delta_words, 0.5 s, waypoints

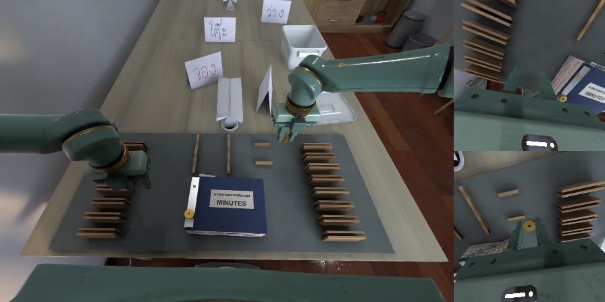R 181 456 358, 1 100 1, 100 -1 1, 23. L -230 453 197, 1 100 1, 99 -1 12, 36. Base. Head 2 56. Camera 1342, 0 83 56, 100 0 0

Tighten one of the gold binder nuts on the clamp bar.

R left 106 up 4 near 53 ccw 21 close 23 L left 99 up 1 away 47 tipaway 0 B500500500
